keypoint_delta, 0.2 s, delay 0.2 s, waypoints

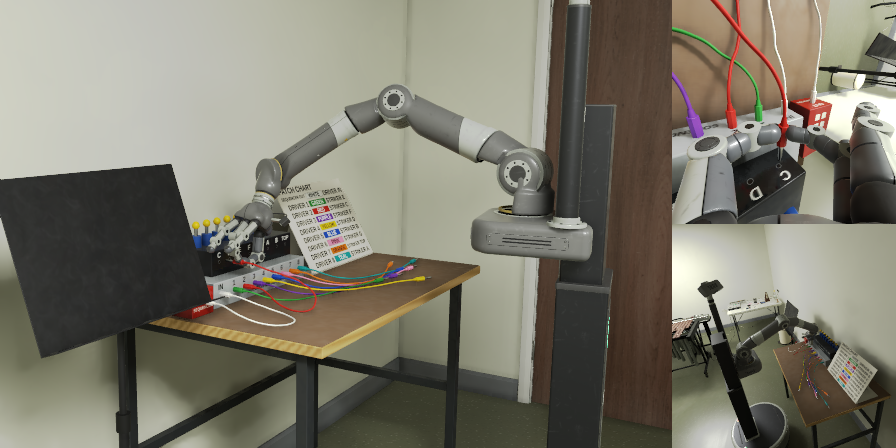R -253 431 2018, -29 81 -51, -41 -58 -71, 5, tips 0 -16 157, 30 102 174, 0 12 160, -30 94 176. Base. Camera 545, 0 16 99, 100 -1 0

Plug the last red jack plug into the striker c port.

R495505501496498499499503505t500516491i500507495m500474481r500500500 B500500500
